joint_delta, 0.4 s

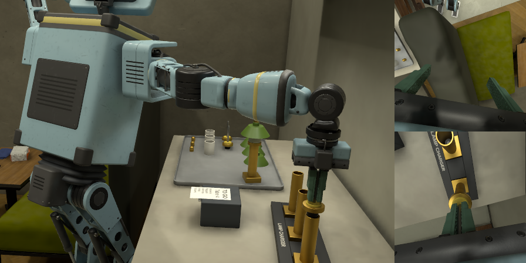R joints 107 131 -88 50 -91 91 -107, -137 -833 1015, 0 0 -100, 44 -90 0, 7. L joints 3 139 37 119 138 -78 47, 353 249 1213, 0 0 -100, 0 100 0, 110. Torso joints 472. Base. Camera -955 -1035 1382, 81 51 -28, 54 -84 4

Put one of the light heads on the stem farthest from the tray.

R506496493491502499495493
